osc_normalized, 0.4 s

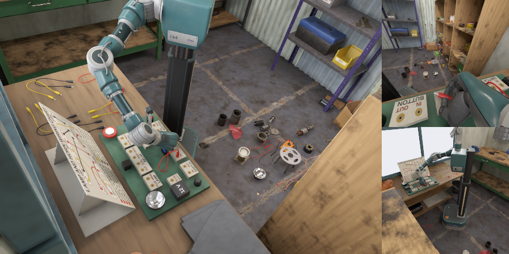R 429 60 816, -52 -10 -85, -19 98 0, 1, tips 18 35 106, 19 56 107, 7 45 63, -10 43 56, -22 42 51. Base. Camera 1211 182 1791, -67 -3 -74, -19 97 14

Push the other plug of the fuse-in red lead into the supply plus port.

[-0.003, -0.003, 0.038, 0.000, 0.000, 0.000, 0.99, 0.000, 0.000, 0.000, 0.000, 0.000, 0.000, 0.000, 0.000, 0.000, 0.000, 0.000, 0.000, 0.000, 0.000, 0.000, 0.000, 0.000, 0.000]
